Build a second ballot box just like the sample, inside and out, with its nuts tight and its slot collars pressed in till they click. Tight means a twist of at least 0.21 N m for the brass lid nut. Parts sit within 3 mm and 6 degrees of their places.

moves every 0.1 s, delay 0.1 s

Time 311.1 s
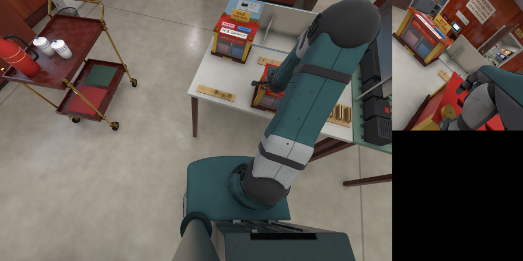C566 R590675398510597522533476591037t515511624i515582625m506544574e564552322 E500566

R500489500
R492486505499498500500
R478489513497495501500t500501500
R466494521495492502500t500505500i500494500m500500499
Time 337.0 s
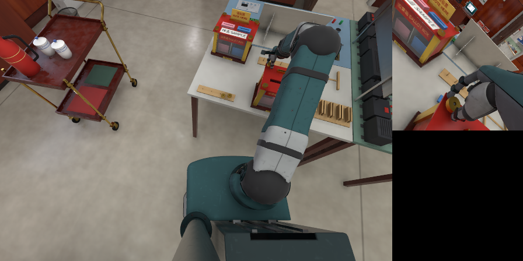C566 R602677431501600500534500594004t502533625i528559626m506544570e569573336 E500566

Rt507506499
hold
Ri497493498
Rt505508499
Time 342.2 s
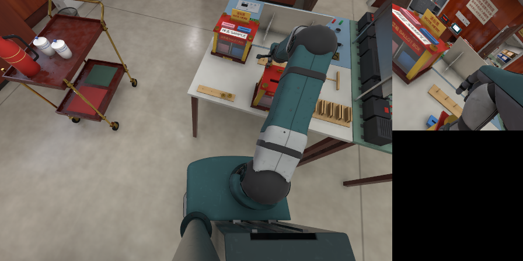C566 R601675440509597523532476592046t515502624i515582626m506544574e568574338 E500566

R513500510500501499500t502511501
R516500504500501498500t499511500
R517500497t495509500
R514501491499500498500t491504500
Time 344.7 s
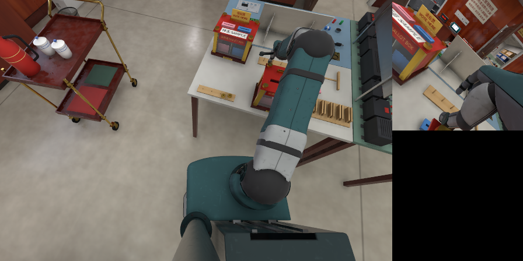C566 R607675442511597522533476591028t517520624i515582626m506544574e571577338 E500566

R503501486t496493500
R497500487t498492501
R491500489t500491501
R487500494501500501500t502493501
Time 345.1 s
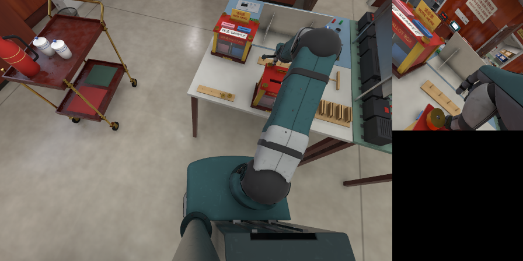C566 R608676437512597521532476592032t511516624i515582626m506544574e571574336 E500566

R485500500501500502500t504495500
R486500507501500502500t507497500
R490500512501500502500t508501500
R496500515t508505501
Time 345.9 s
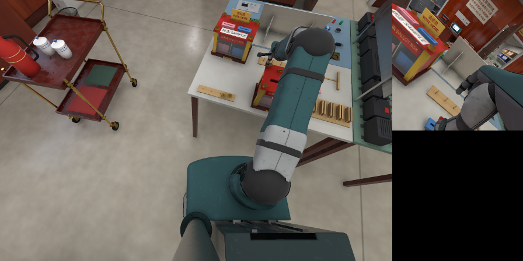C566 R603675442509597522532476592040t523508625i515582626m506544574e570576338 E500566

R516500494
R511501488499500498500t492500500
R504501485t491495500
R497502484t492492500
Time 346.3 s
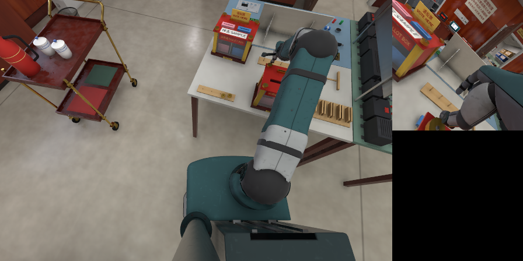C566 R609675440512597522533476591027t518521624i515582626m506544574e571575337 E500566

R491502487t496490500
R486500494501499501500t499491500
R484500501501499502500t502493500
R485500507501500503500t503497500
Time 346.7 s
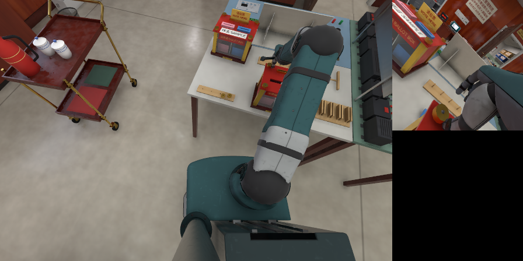C566 R604676435511597522532475591038t509510624i515582626m506544574e569572336 E500566

R489500512t506500501
R496500516t507504501
R503500516500500500500t505507501
R510500514t504511501
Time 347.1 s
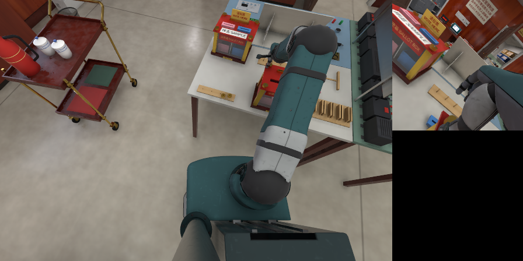C566 R601675440508597523532476592047t515501624i515582626m506544574e568575338 E500566

R515501509500500499500t500511500
R518500501500500498500t497509500
R517500493500500497500t493506499
R512501487499500498500t494499500
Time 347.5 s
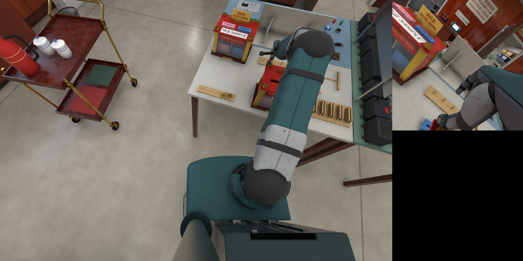C566 R607675442511597522532475591030t522518624i515582626m506544574e571577338 E500566

R504501485t495495500
R497501485t497492500
R491501487t499492500
R485501490501500501500t501491501
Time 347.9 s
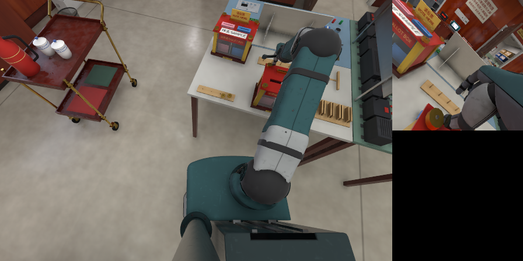C566 R608675436512597521532476591030t513518623i515582626m506544574e570572336 E500566

R485500493501500502500t503491501
R489498497t504495501
R496498498t502500500
Rt501502500
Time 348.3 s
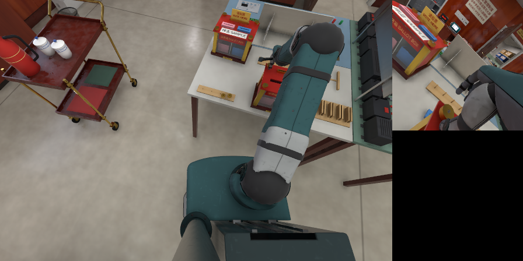C566 R602675434510597523532475591040t515508625i515582626m506544574e569570335 E500566

Rt500503500
R500500500
hold
R500497500t500504500i500496500
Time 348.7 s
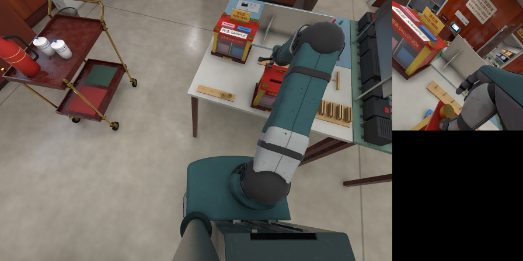C566 R602675433510597522533475591037t515511625i515582626m506544574e569570335 E500566

R499489500t500504500
R491485499499499500500t500504500i500495500
R475488496497496501500t500504500
R461494493496494501500i501495499
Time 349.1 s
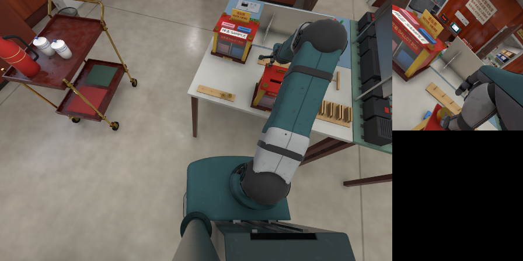C566 R599671433510597522531477592031t515515625i515577626m506544574e566565333 E500566

R453498492495493501500i500499500
R450500490495492501500
R449501487494492502500
R449501485494492502500
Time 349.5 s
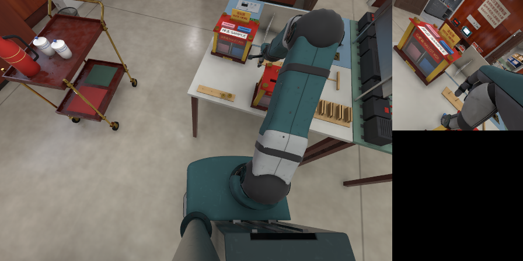C566 R582670429507598516522482596028t515517625i515576626m506544574e560561332 E500566

R450500483494492501500
R451500481494492501500
R451502480494492501500
R454509480494492501500
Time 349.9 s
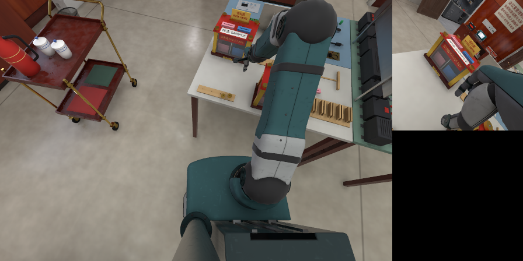C566 R558670420503600508509492599028t515517625i515576626m506544574e549554328 E500566

R459522480495493501500
R469534484496495501500
R482544491497497500500
R491550496
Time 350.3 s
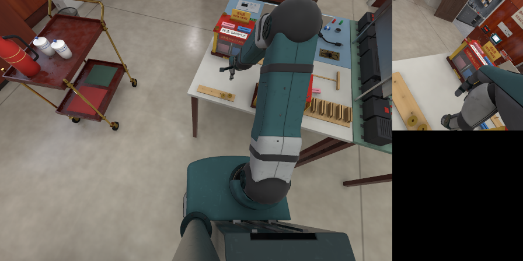C566 R543681412502600501500499600028t515517625i515576626m506544574e544559333 E500566

R496552499
R499550500500500500500
R500547500
R500539500
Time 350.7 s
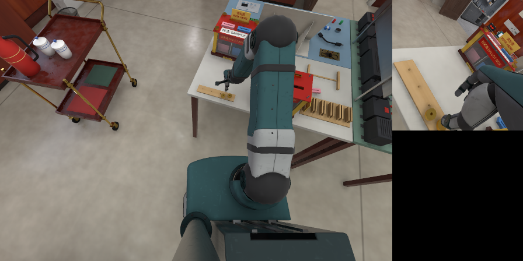C566 R542704412502600500499500600028t515517625i515576626m506544574e544575343 E500566

R500527500
R500515499
R500506500
hold
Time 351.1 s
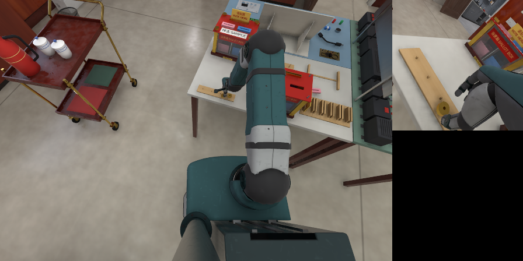C566 R542714411502600500499500600028t515517625i515576626m506544574e544582345 E500566

hold
R501505499
R501511499
R501514500
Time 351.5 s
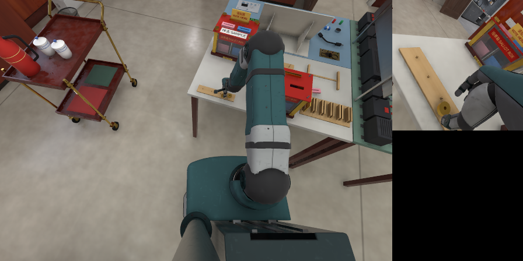C566 R542716411502600500499500600028t515517625i515576626m506544574e544584346 E500566

R500514501
R500513500
R500510500
R500506500
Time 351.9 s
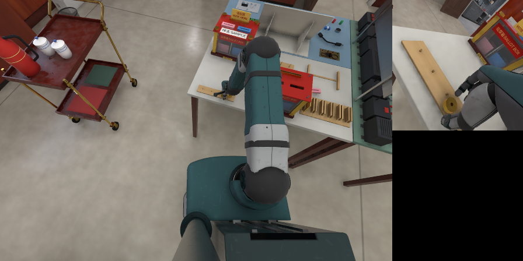C566 R542722411502600500499500600028t515517625i515576626m506544574e544589348 E500566

R500502500
hold
hold
Rt500505500i500494500
hold
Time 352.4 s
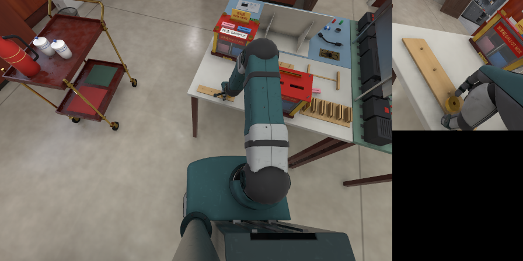C566 R542723412502600500499500600027t515518625i515575626m506544574e544589348 E500566

Rt500505500i500493500
Rt500505500i500493500
Rt500504500i501493500
Rt500505500i501492500
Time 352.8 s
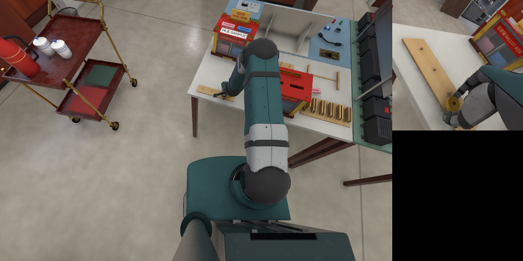C566 R542723412502600500499500600016t515524625i515567626m506544574e544589348 E500566

Rt500505500i501492500
Rt500505500i501491499
Rt500504499i501493498
Rt500510497i501488496m500500498
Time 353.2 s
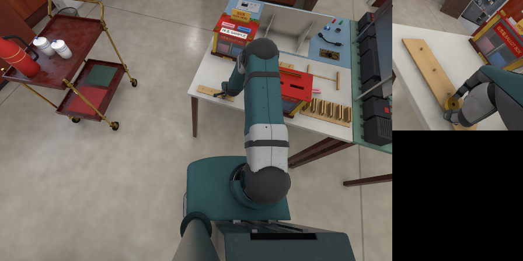C566 R542723412502600500499500600013t515526625i516564627m506544574e544589348 E500566

Rt501517495i502483494m500500497
Rm500500497
Rt501518495i503482494m500500497
Rm500500497
Rm500500497
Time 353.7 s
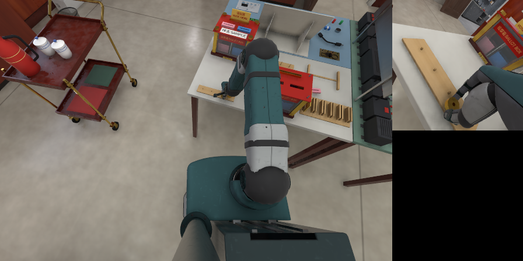C566 R542723412502600500499500600011t515527624i515562626m506544570e544589348 E500566

hold
Rm500500497
R500496500
R500488500
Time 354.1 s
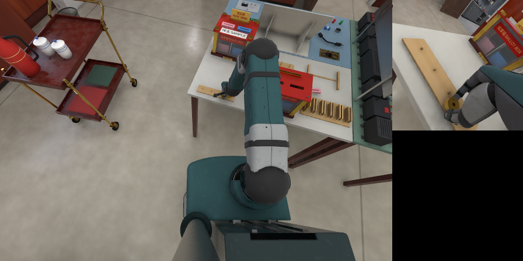C566 R542722411502600500499500600012t515527624i515562626m507544566e544589347 E500566

R500475500m500500497
R500462500
R500453500
R500449500
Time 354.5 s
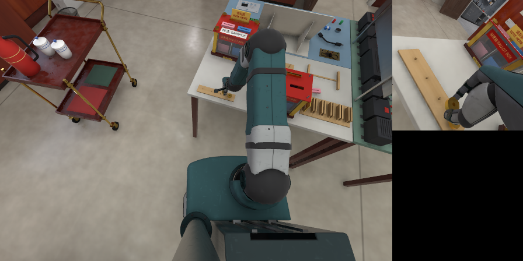C566 R542710411502600500499500600012t515527624i515562626m507544564e544580345 E500566

R500447500
R500446500
R503446500500501500500
R508447501500502500500
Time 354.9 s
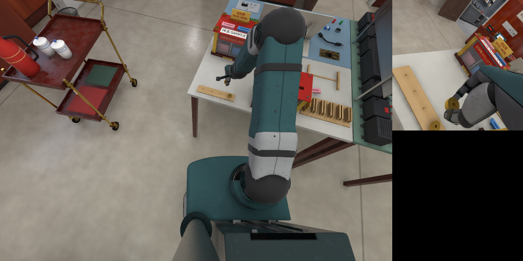C566 R542687411502600501499499600011t515527624i515562626m507544563e544563335 E500566

R518453501499504500500
R532463500499506500500
R544476499500509500500
R551489497500510500500
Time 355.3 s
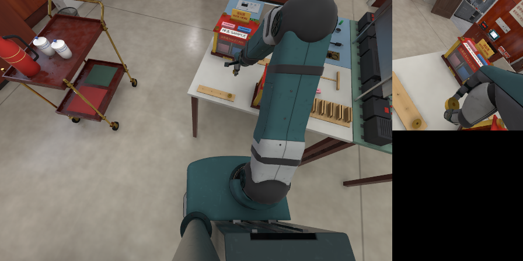C566 R555667411502600500509499600011t515527624i515562626m507544563e549549324 E500566

R554496495499510500500
R555499492500510500500
R555500489500510499500
R555501487500510500500
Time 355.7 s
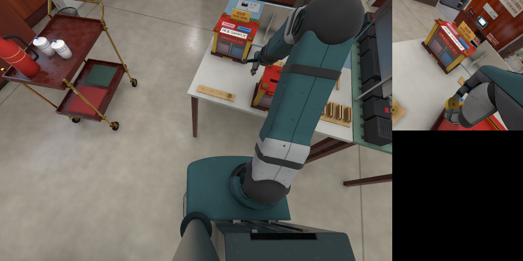C566 R578666408502600500524500597011t515527624i515562626m507544563e558549322 E500566

R554500486500511500500
R554500484500510500500
R553500481500510499500
R552500479500510499500
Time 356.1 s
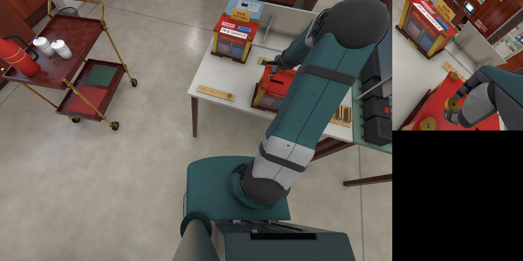C566 R600667402502600499539500592011t515527624i515562626m507544563e567550319 E500566

R552499477500510500500
R551499475500510500500
R549500472500510500500
R548500470500510499500
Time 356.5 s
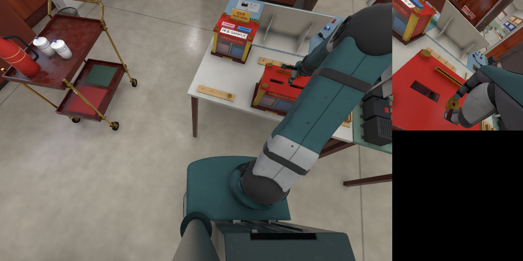C566 R619667393502600499551500586011t515527624i515562626m507544563e573550316 E500566

R546500470500510499500
R542500471500509500500
R533501475500508500500
R521502483500505500500
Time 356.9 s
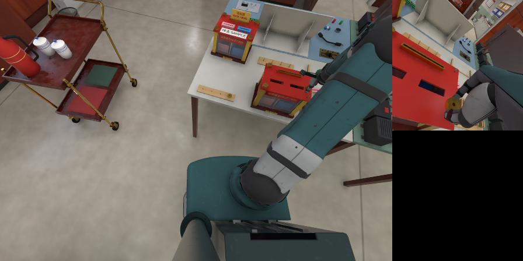C566 R639667380502600499564500577011t515527624i515562626m507544563e582551310 E500566

R511503491
R505502496
hold
R501499499500500500500
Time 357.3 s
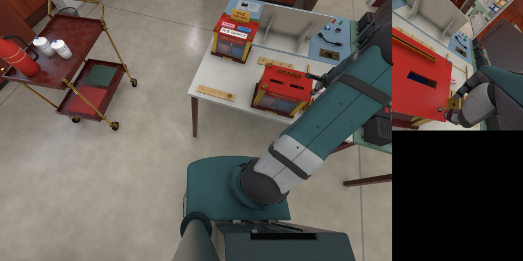C566 R642668377502600499566500575011t515527624i515562626m507544563e583551310 E500566

hold
R501502501
R501508502
R501512502
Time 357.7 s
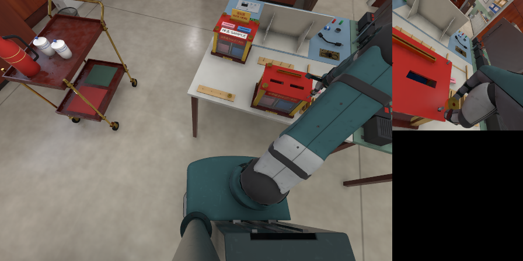C566 R642669378502600499566500575011t515527624i515562626m507544563e584552310 E500566

R501513501
R500511500
R500507500
R500504500
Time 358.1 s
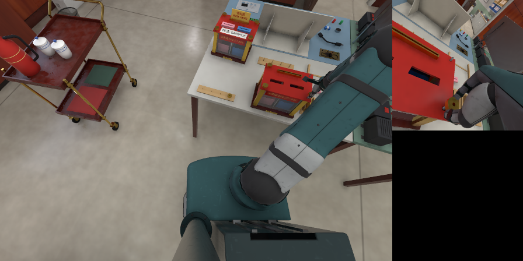C566 R642674378502600499566500575011t515527624i515562626m507544563e586555312 E500566

hold
hold
hold
R500501500
R499503500499498499500
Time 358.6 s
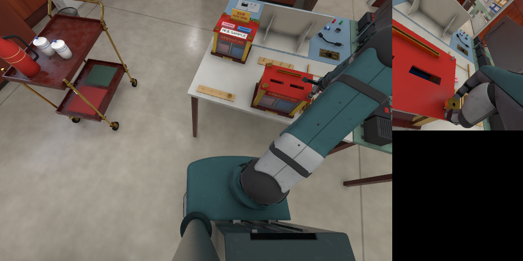C566 R642674378502600499566500575011t515527624i515562626m507544563e586555312 E500566

R499504501499497498500
R499504501499497498500
R500504500499498499500
R500504500499498499500
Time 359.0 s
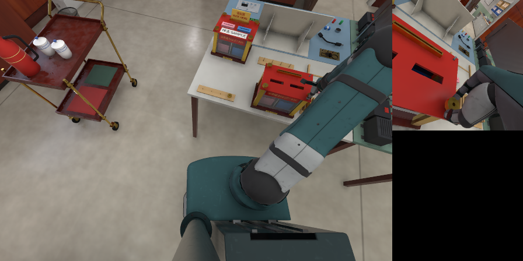C566 R642676378504600497563500578011t515527624i515562626m507544563e587556313 E500566

R500503500501501501500
R501501499504508504500
R502501499506512507500
R502501499507514507500
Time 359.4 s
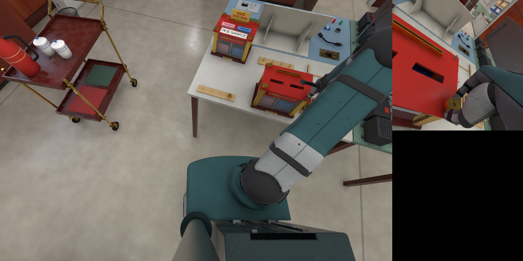C566 R642677378502600499566499575011t515527624i515562626m507544563e587557313 E500566

R501501498507514507500
R501501498507514506500
R501501498508514506500t504518495i503483494m500501499
R501501497509514505500
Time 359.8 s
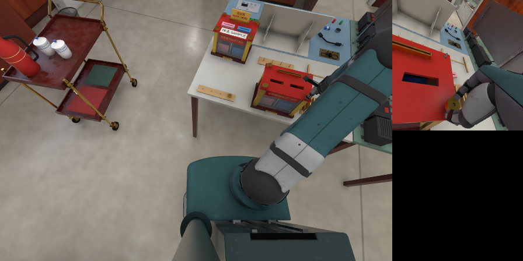C566 R642677378492599512582500557012t514527624i515562626m507544563e588556312 E500566

R501501498507510504500
R501501499503505502500
hold
hold
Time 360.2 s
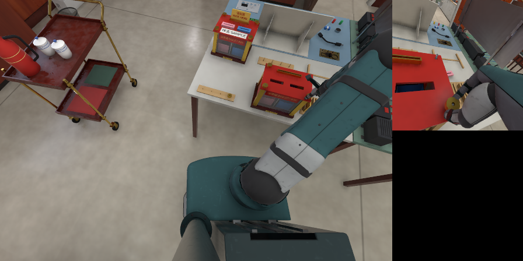C566 R643677378489597521588500547012t515527624i516562626m507545562e588556312 E500566

R500500501500498498500t502513497i502487496
R499500501499495496500t501505499i501496499
R499499501498492492500t500499500i500501500
R499498502498488488500t500497500i500503500
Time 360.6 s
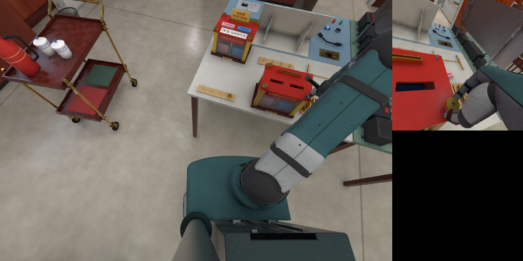C566 R643677378491597520587497550013t516526625i516562626m507545562e588556312 E500566

R499497503498486486500t499495500i499505500
R500496504498486485500t499485499i499518499m500499505
R500497505498488485500t500481499i500518499m500500505
R499498507499490488500t500488499i500512499m500498507
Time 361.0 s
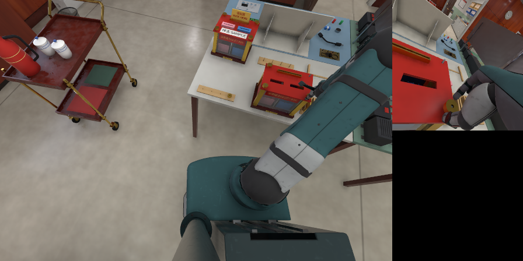C566 R643676379510598517571481568030t515515624i515575626m507545565e587556313 E500566

R498500513500494494500t500499500m499499507
R499501517501498499500
R503500518t500504500m500500503
R508499516t500504500m500500502
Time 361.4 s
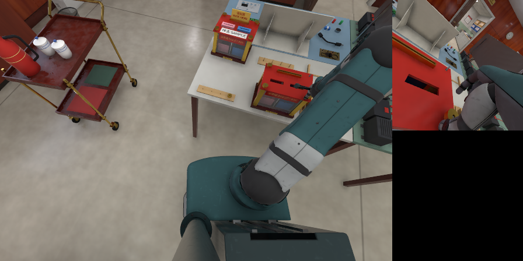C566 R643675384516597518564476573040t515508624i515582625m506543572e587558315 E500566

R512500510t499505500
R515500503499500499500t497506500
R516500496499500498500
R513500490499501498500t492503500
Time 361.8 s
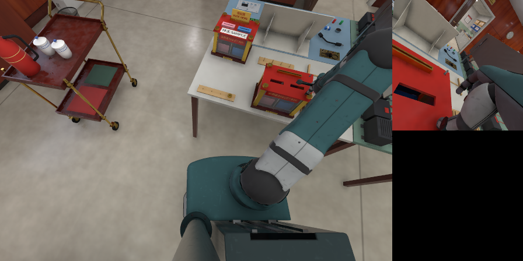C566 R649675388517597517564476573036t522512624i515582625m506543574e589561316 E500566

R507500485498500498500t490499500
R499501484t491495500
R493502487t495493500
R489501491500500500500t499493500
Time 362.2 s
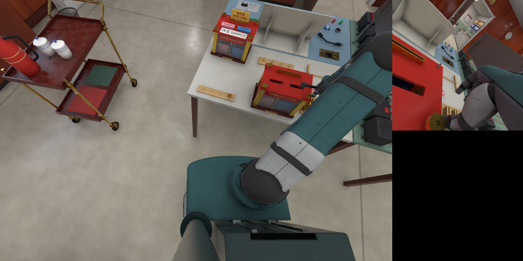C566 R651675383519597515564476573031t512517624i515582625m506543574e589560314 E500566

R487500496501500501500t502494500
R487500503502500502500t503496500
R489500509t505498501
R493500513501499502500t506501501
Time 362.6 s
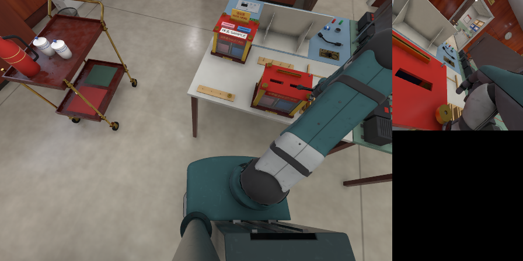C566 R645675382518597517564476572041t509507624i515582625m506543574e587558315 E500566

R499500515t507505501
R505500514t506507501
R511500509t502508500
R514500504500501499500t500509500
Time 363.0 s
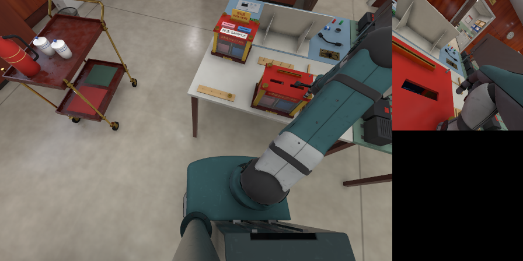C566 R645675387516597517564476573043t517505625i515582625m506543574e587559316 E500566

R515500498500501498500t497509500
R513500492499500498500t494507500
R508501487498500498500t490502500
R501501485t489496499
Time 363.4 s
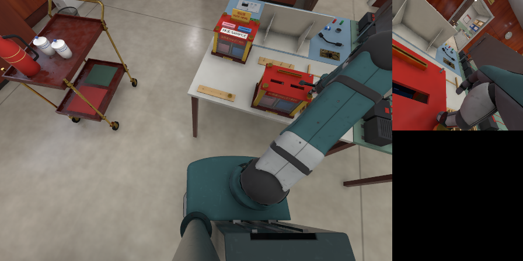C566 R651675385518597516565475572028t522520624i515582625m506543574e589560314 E500566

R493501487t491492499
R488501490t494490500
R486502496t499489500
R486501503501499501500t502492501
